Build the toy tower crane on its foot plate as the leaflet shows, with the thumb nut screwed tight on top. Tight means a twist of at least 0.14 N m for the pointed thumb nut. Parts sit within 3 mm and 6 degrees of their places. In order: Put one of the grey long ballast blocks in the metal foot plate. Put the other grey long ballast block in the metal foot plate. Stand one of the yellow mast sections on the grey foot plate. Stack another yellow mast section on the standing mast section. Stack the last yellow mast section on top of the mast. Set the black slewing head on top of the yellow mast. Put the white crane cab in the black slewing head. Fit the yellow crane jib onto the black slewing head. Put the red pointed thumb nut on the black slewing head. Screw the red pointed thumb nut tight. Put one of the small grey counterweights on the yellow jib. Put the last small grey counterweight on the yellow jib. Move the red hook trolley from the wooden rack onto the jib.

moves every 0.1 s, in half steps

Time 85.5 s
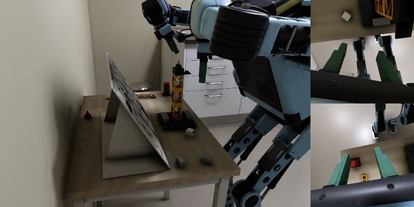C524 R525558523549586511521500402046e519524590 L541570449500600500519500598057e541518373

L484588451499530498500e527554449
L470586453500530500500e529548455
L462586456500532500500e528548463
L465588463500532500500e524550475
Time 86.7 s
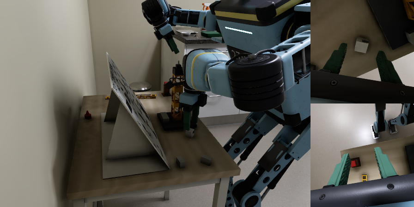C524 R525558522549586511521500402046e519524590 L532607436500600500555500584057e549540361

L498550501
L496540499
L497524499
L500508500
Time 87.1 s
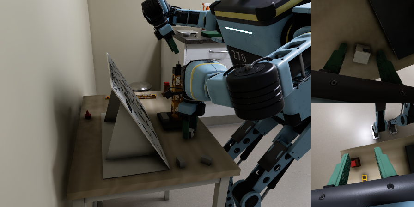C524 R524558522549586511521500402046e519524590 L531614436500600500555500584057e550545362

hold
L500498500500500500460
L500500500500500500463
hold
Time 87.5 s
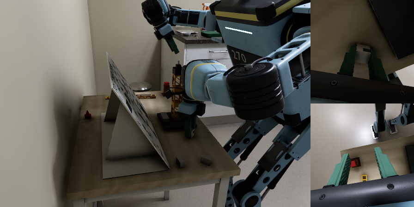C524 R525558522549586511521500402046e519524590 L531614436500600500555500584023e550545362

hold
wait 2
L500476500500496500500
L500448500500490500500e496470495
L500420500500482500500e494454494
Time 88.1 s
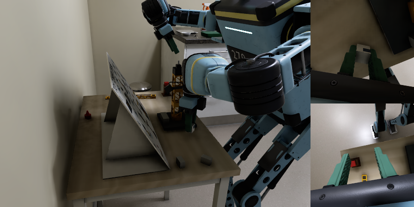C524 R524558522549586511521500402046e519524590 L531609436500600500552500585023e550542361

L500404500500474500500e493448498
L502398506499470498500e491448503
L504396513499468498500e487446511
L511398526500468500500e481444519
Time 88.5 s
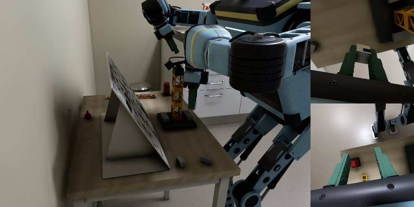C524 R524558522549586511521500402046e519524590 L532584438500600500529500596023e548531361

R500500500 L516402537498470501500
L520410548499470498500
L519416557500468500500
L507422565500468500500
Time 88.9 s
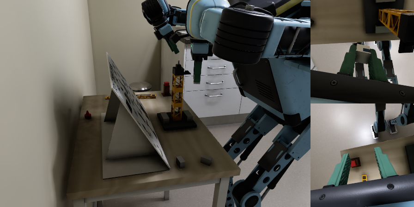C524 R525558522549586511521500402046e519524590 L536565449500600500506500600023e542519370

L494426571500470500500
L474440576500470500500
L461462574500470500500
L469500548500478500500
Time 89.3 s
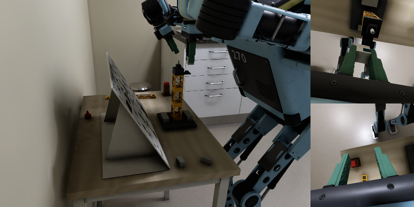C524 R525558523549586511521500402046e519524590 L531554465501600499484501599023e536509386

L487532517501486502500
L496530501503492501500
L499512498
hold
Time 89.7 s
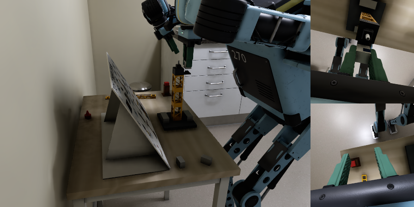C524 R525558522549586511521500402046e519524590 L530559465500600500479500598023e535512388

hold
hold
L500502500
L501506502
L499508503
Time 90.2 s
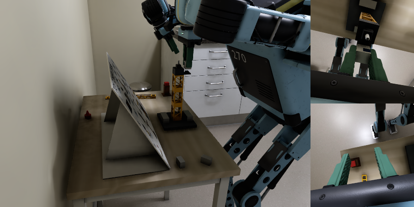C524 R525558522549586511521500402046e519524590 L530559465500600500480500598023e535512388

L500508500
L500510500
L500510500
L500510500
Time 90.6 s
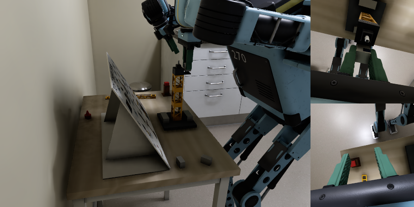C524 R525558522549586511521500402046e519524590 L530561466500600500480500598023e534513388

L500510500
L500510500
L500508500
hold
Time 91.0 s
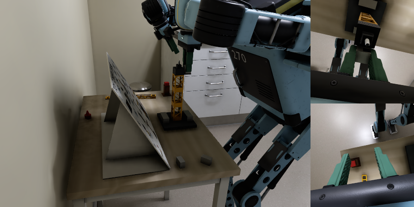C524 R525558522549586511521500402046e519524590 L530563466500600500480500598023e534514388

L500500500
hold
hold
hold
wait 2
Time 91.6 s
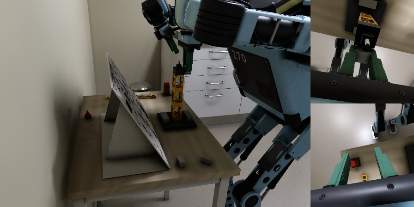C524 R525558522549586511521500402046e519524590 L530563466500600500480500598023e534514388

R479518501499502504500 L500500500500500500512
R454538502497504511508
R432556504497506518500
R417566502497506522500 L500496500
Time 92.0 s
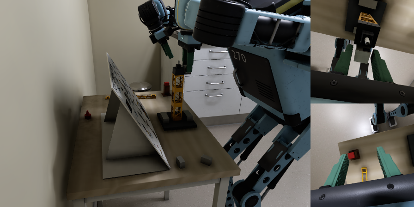C524 R516565523543590508518500402054e519527590 L530563466500600500480500598035e534514388

R408572503495506525500 L500476500
R406574503495506525500 L501452496
R407572505495508525500 L506438475
R405572506497508524500e496514493 L513438449
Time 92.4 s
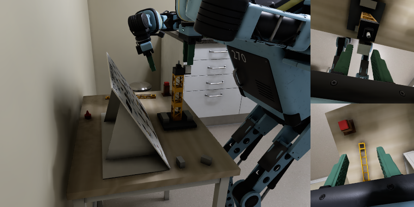C524 R496581524528596503513500401054e519532589 L530554464500600500480500598035e536509386

R404568504498508526500 L519458424
R404568502498508526500 L523478404
R409570505498506526500 L526490399
R415572505498506526500 L527490396
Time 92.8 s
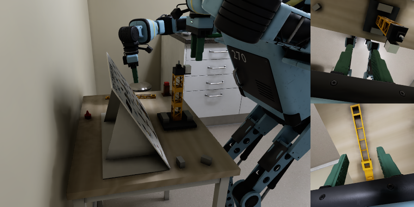C524 R479594524513599501508500400054e517536586 L534548447500600501480499598035e545508369

R446566503498506520500 L528486398e577484414
R475558502498504513500 L528482398e588480414
R494534500499502509500 L528478400e587494425
L526478405
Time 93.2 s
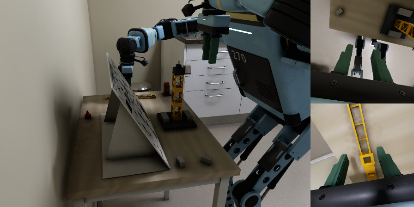C524 R469607525500600500505500400054e517541585 L540544423499600501480499598035e562507350

L521482422
L515486444
L508492472
L503496491497500499500
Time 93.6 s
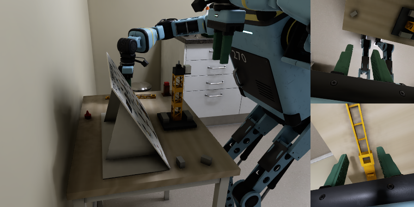C524 R469607525500600500505500400054e517541585 L544541410500600501480499598035e574509342

hold
hold
R501518496
R504536492500498500480
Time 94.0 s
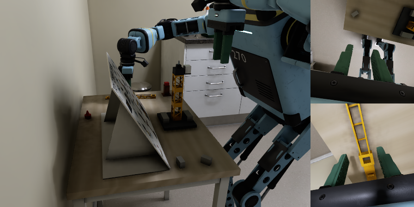C524 R469609525500600500505500400054e517541585 L544541410500600500480500598035e573509342

R504540494
R501532497
hold
R500506500
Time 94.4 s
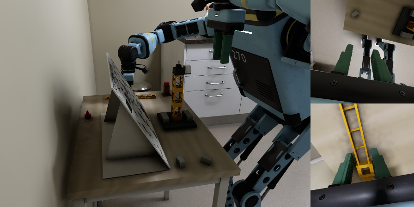C524 R470616524500600500506500400034e517544583 L544541410500600500480500598035e573509342

hold
R500500500502500499466
hold
R500500500500500500500
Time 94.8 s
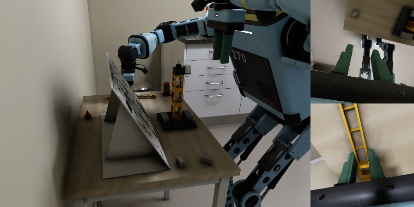C524 R470616524500600501506501400021e516544583 L544541410500600500480500598035e573509342

hold
hold
hold
R500476500500496500500e497482503
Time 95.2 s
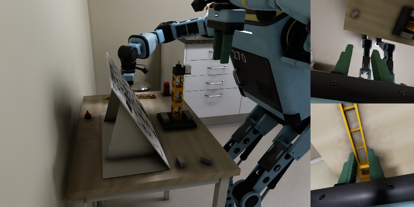C524 R470615524500600500506500400021e517544583 L544541410500600500480500598035e573509342

R500448500500488500500
R500422500500476500500 L500500500
R501406497500464500500
R505398496500458500500
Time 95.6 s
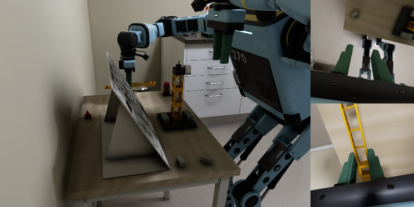C524 R470600524499600500523500403021e516538585 L544541410500600500480500598035e573509342

R514400491499458498500
R528404482499456498500e499460504
R541408476502456499500
R551416470502458499500
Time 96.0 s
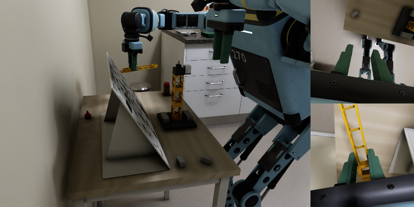C524 R476577520500600500556500417021e516529586 L544541410500600500480500598035e573509342

R561426463500458500500
R568434459500456500500
R572440455499456498500
R572444451499458498500
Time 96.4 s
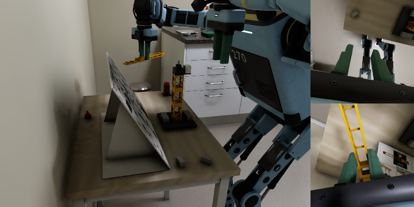C524 R491563511500600500580500439021e515524584 L544541410500600500480500598035e573509342

R573446447499458498500e479472469
R569450441500458500500e475468456
R567452436500458500500e473462444
R560456428499456498500e472448435
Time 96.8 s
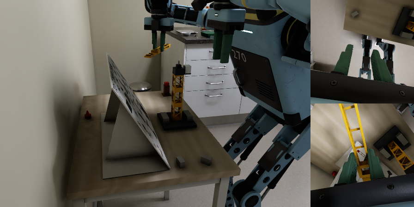C524 R504553500499600500593501464021e509517575 L544541410500600500480500598035e573508342

R557464422499456498500e475450424
R550466416499458498500
R544466410500458500500
R542482410500458500500
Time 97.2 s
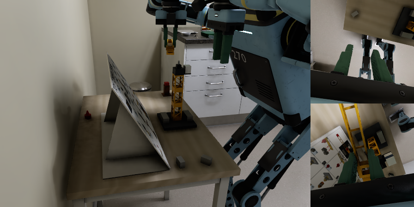C524 R516545480500600501600500499021e503509556 L544541410500600500480500598035e573509342

R538494416498460501500e491474415
R524518446498468501500e498480454
R508534480498480501500e499498485
R499528498499492498500
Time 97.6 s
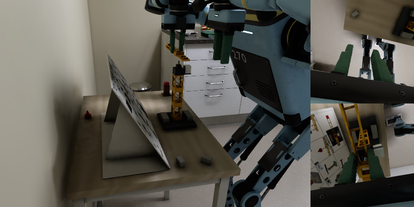C524 R521548470500600500598500519021e502506544 L544541410500600500480500598035e573509342

R499512503499498498500
R500502500
hold
hold
R501502502
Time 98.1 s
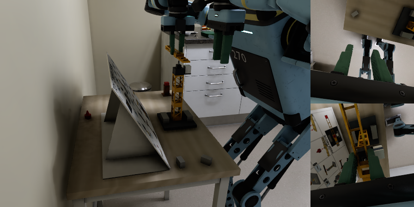C524 R520550470500600500598500520021e502507544 L544541410500600500480500598035e573509342

R501504502
R501508502
R500510500
R500510500
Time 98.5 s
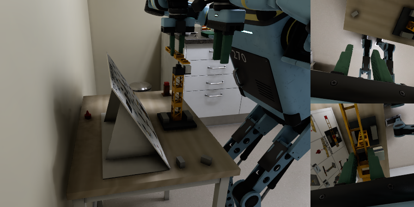C524 R521551470500600500598500520021e502508545 L544541410500600500480500598035e573509342

R500510500
R500510500
R500510500
R500510500
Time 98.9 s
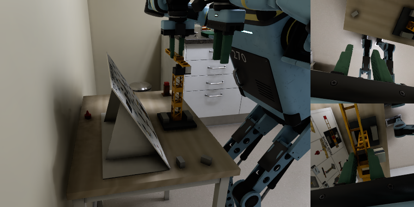C524 R521553470500600500598500520021e501509545 L544541410500600500480500598035e573509342

R500510500
R500510500
R502510499
R502510499
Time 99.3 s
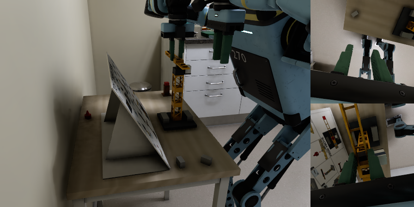C524 R521556470500600500598500520021e501510545 L544541410500600500480500598035e573509342

R500510500
R500510500
R500510500
R500510500
